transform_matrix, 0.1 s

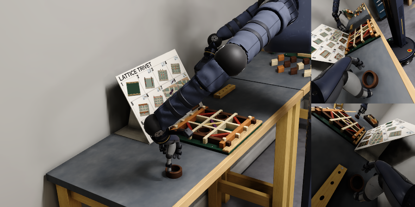R 426 -295 53, 0 2 -100, 37 93 2, 72, tips 15 3 124, 24 90 126, 6 90 125, -9 40 66, -21 39 59. L 391 464 52, 0 -2 -100, 4 100 -2, 72, tips 15 -3 125, 24 -90 126, 6 -90 126, -10 -40 66, -21 -39 60. Base. Camera -2 1783 866, 29 -87 -39, -95 -29 -6
right matrix: -0.928 0.373 0.005 0.426 0.373 0.928 0.023 -0.295 0.004 0.023 -1.000 0.053; gripper: 0.072; thumb: 0.015 0.003 0.124; index: 0.024 0.090 0.126; middle: 0.006 0.090 0.125; ring: -0.009 0.040 0.066; little: -0.021 0.039 0.059
left matrix: -0.999 0.041 -0.002 0.391 0.041 0.999 -0.021 0.464 0.001 -0.021 -1.000 0.052; gripper: 0.072; thumb: 0.015 -0.003 0.125; index: 0.024 -0.090 0.126; middle: 0.006 -0.090 0.126; ring: -0.010 -0.040 0.066; little: -0.021 -0.039 0.060
base: 0.000 0.000 0.000

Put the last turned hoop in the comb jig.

right matrix: -0.928 0.373 0.006 0.426 0.373 0.927 0.021 -0.296 0.003 0.022 -1.000 0.051; gripper: 0.073; index: 0.024 0.091 0.126; ring: -0.010 0.041 0.065
left matrix: -0.999 0.040 -0.001 0.390 0.040 0.999 -0.019 0.463 0.000 -0.019 -1.000 0.051; gripper: 0.073; thumb: 0.015 -0.002 0.125; middle: 0.006 -0.091 0.126
